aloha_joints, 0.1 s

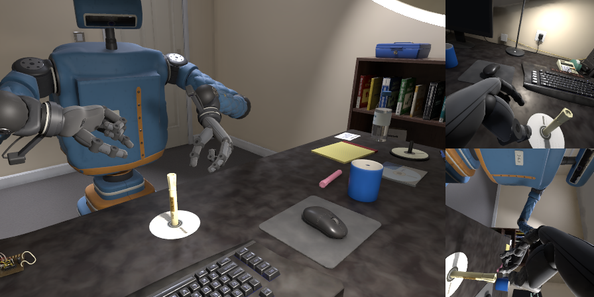R joints 72 37 -34 76 121 -86 -118, 624 -168 197, 45 69 -57, -72 66 22, 18, tips 17 22 123, 26 71 125, 6 44 75, -13 40 67. L joints 75 25 -62 101 36 -70 108, 659 12 118, 17 -69 -70, -91 -38 16, 24, tips 16 -18 123, 26 -74 125, 6 -44 75, -13 -40 67. Torso joints 205. Camera 1236 -378 407, -74 58 -33, 62 79 -1
[1.313, 0.443, -1.079, 1.764, 0.625, -1.225, 1.882, 0.25, 0.016, -0.018, 0.123, 0.026, -0.074, 0.125, 0.006, -0.044, 0.075, -0.013, -0.040, 0.067, 1.260, 0.637, -0.587, 1.328, 2.107, -1.503, -2.063, 0.19, 0.017, 0.022, 0.123, 0.026, 0.071, 0.125, 0.006, 0.044, 0.075, -0.013, 0.040, 0.067, 0.205]

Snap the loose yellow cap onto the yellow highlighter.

[1.344, 0.515, -1.031, 1.827, 0.711, -1.266, 1.850, 0.25, 0.017, -0.019, 0.123, 0.026, -0.074, 0.125, 0.006, -0.044, 0.075, -0.013, -0.040, 0.066, 1.261, 0.637, -0.587, 1.329, 2.106, -1.503, -2.061, 0.19, 0.017, 0.022, 0.123, 0.026, 0.071, 0.125, 0.006, 0.044, 0.075, -0.013, 0.041, 0.066, 0.205]
